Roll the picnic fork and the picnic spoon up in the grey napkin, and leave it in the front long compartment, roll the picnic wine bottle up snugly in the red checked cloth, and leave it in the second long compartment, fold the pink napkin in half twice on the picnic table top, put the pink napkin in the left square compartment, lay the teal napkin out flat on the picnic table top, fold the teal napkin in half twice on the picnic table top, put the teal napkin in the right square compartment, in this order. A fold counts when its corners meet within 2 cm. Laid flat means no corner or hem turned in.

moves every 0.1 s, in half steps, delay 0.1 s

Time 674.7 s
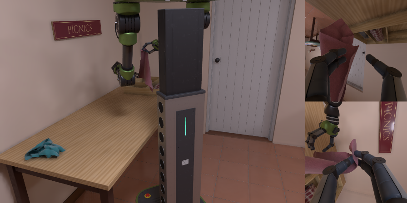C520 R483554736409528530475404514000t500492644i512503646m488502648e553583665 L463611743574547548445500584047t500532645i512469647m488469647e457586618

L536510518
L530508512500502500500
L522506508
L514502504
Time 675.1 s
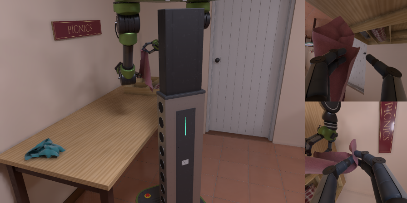C520 R483554736409528530475404514000t500492644i512503646m488502648e553583665 L469612746575547547446500584047t500532645i512469647m488469647e459585621

hold
hold
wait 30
L502496498t500495500i500505500m500505500
hold
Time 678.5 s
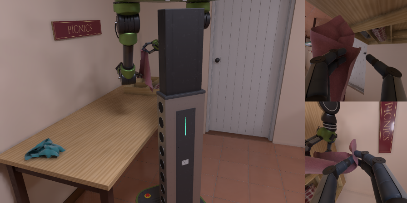C520 R483554736409528530475404514000t500492644i512503646m488502648e553583665 L469613746575547547446500584045t500532645i512469647m488469647e459585621

L504494496t500495500i500505500m500505500
L504496496502502500500t500495500i500505500m500505500
Lt500495500i500505500m500505500
Lt500495500i500505500m500505500
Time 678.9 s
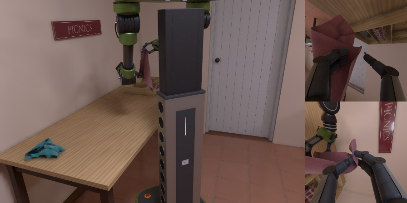C520 R483554736409528530475404514000t500492644i512503646m488502648e553583665 L470612746575547547447499585032t500525645i512476647m488476647e459585621

L500498498500500500500t500495500i500505500m500505500
Lt500495500i500505500m500505500
Lt500495500i500505500m500505500
Lt500495500i500505500m500505500
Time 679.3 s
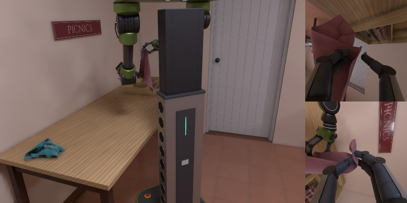C520 R483554736409528530475404514000t500492644i512503646m488502648e553583665 L470612746575547547447499585021t500519645i512481647m488481647e459585621

Lt500495500i500505500m500505500
Lt500495500i500505500m500505500
Lt500495500i500505500m500505500
Lt500495500i500505500m500505500
